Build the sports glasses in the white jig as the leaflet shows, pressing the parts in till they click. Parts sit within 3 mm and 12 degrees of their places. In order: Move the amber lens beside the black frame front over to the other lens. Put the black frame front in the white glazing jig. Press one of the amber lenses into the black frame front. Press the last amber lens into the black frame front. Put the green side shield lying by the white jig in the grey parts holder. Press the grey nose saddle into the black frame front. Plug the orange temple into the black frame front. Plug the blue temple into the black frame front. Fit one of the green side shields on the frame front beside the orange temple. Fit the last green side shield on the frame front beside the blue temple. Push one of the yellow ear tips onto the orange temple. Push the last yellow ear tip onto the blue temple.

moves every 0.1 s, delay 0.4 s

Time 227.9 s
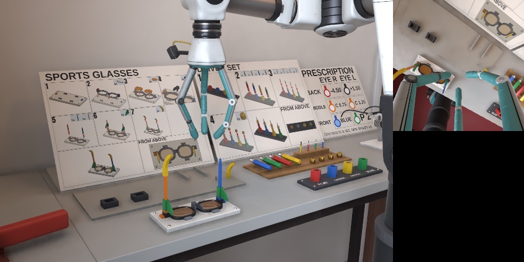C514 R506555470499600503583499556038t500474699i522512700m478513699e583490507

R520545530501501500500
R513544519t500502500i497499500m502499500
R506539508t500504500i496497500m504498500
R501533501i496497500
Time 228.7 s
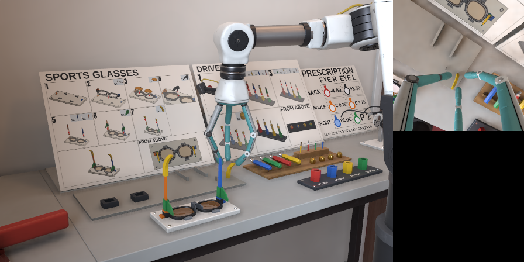C514 R520579492498600504584499554032t500477699i519511700m481511699e606498512

Rt500499501i503502501m498501501
hold
R500500499
R500504499500502500500
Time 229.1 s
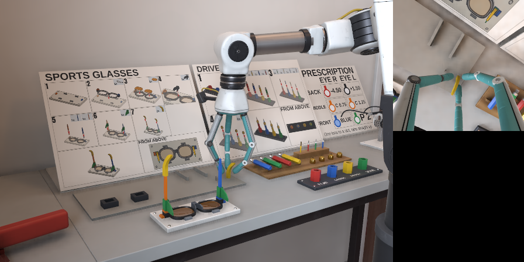C514 R520584491498600505584500554017t500483698i512507698m487507697e606501511

R500507499500503501500t500503500i498499500m502499500
R500507498t500505500i496498500m503498500
Rt500505500m503498500
Rt500505500i496498500m503498500
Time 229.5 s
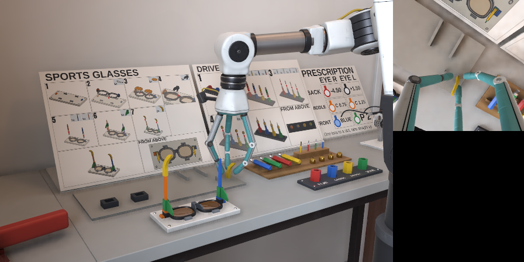C514 R520584491497600505584500554026t500480700i517510699m484509699e607501511

Rt500505500i496498500m503498500
Rt500505500i496498500m503498500
Rt500505500i496497500m503498500
Rt500505500i496497500m503498500
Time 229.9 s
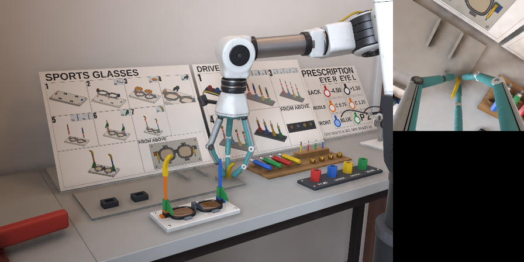C514 R520586491497600505586500552018t500485700i513508699m487508699e607502511

Rt500501500i500499500m504498500
Rt500503499i497498499m502499499
Rt500507497i491495496m507496497
Rt500506498i492496497m505497498
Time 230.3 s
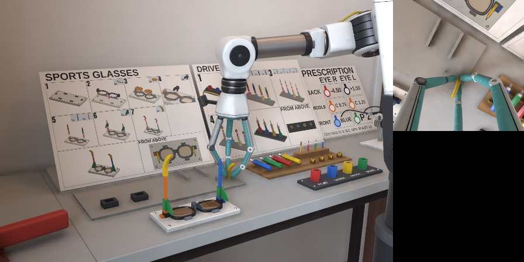C514 R520586491497600505586501551008t500491700i509506700m490506699e607502511

hold
R500499499i494497498
hold
hold
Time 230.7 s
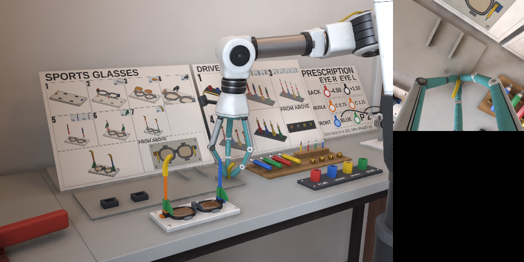C514 R519586491497600505586501551006t500492700i509505699m491505699e607502511

R500497499
R500494499
hold
hold
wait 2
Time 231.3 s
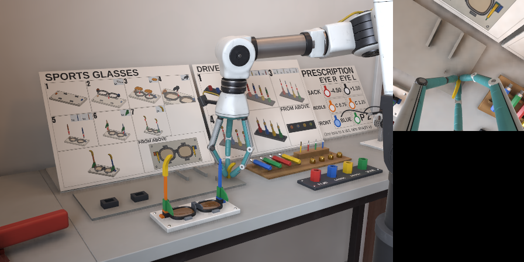C514 R519586491497600505586501552006t500492700i509505699m491505699e607502511

R499491499i493498497m506498497
R500485499
R499485499
hold
